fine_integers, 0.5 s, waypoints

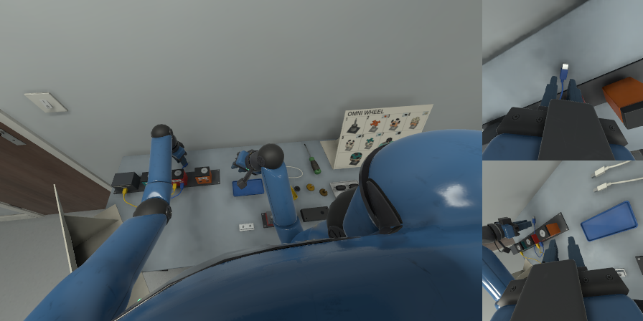R 434 -145 994, 49 27 -83, -47 -72 -52, 23. L 651 78 851, 5 -7 -100, -79 -61 0, 23. Base. Head -22 56. Camera 96 -26 1580, 51 -20 -83, -37 -93 0
43443,-14520,99372,-25061,8528,-5428,2289,65149,7803,85144,27871,-13623,1164,2287,0,0,0,-3757,9850

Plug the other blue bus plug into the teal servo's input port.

43436,-14519,99375,-25061,8528,-5429,2289,64819,7836,81533,28031,-13433,929,2287,-6,-9,-1,-3757,9850
